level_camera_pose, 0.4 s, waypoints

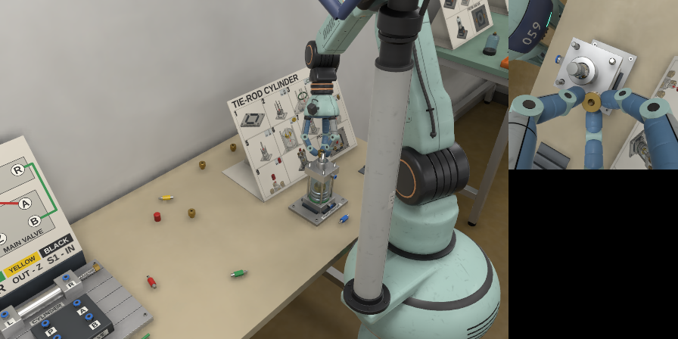R 176 753 1066, 1 88 -48, -60 39 70, 16, tips 0 -18 147, 11 10 146, -12 8 146. Base. Camera 916, 0 61 79, 100 0 0
R544688516501588452440539570016t500500500i500500500m500500500 B500500500

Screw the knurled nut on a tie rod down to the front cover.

R544688516501588452522547586001t500506497i498495498m504497498
